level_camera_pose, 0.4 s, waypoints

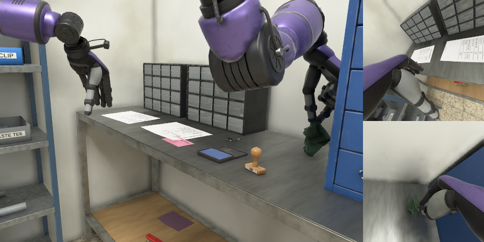R 471 189 944, -18 98 0, 98 18 3, 0, tips 27 72 216, 29 96 218, 12 79 110, -17 75 98, -39 74 89. L -349 198 1161, 0 100 0, -11 0 -99, 168, tips 26 19 216, 37 -182 218, 7 -183 219, -22 -184 213, -49 -181 180. Camera 1207, 0 22 98, 100 -1 0
R618547486482598500598518503000t500500500i500500500m500500500r500500500l500500500 L413550540500600500489500401168t500500500i500500500m500500500r500500500l500500500

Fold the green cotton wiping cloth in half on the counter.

R612550486495600500600505502000t501515495i502485494l501499500
